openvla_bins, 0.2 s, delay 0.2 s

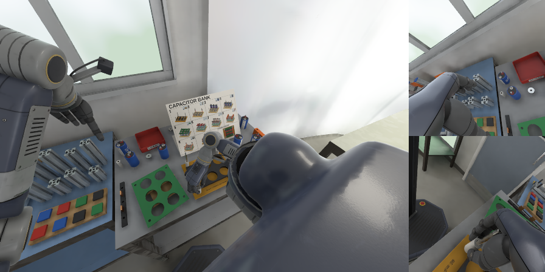R -24 233 603, 6 77 64, -71 48 -51, 12, tips 14 31 125, 23 57 126, 6 59 126, -10 43 56, -22 42 51. L -330 -25 404, 0 71 70, 74 47 -48, 96, tips 15 12 123, 21 -106 124, 4 -106 125, -13 -107 122, -28 -104 102. Base. Head -48 45. Camera 643, 0 -71 -71

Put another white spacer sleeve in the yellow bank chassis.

128 128 128 128 128 128 83 129 125 128 128 136 128 128 133 128 128 125 131 128 126 130 128 128 128 128 128 128 255 128 128 128 128 128 128 128 128 128 128 128 128 128 128 128 128 128 128 128 128
